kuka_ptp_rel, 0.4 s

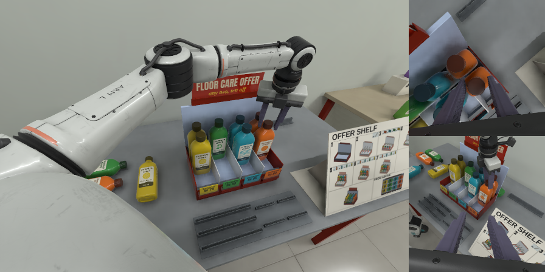R joints 105 44 -87 63 136 -84 -61, 573 -176 414, 7 74 -67, 100 -9 0, 44. L joints 97 12 -96 51 88 -84 58, 653 134 227, 20 7 -98, 32 -95 0, 45. Torso joints 394. Base. Head 36 42. Camera 138 49 590, 60 44 -67, 59 -81 0

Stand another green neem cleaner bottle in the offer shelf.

L: PTP_REL {A1 0.70, A2 0.34, A3 0.39, A4 0.62, A5 0.15, A6 -0.82, A7 0.18}
L: GRIP(44.4)
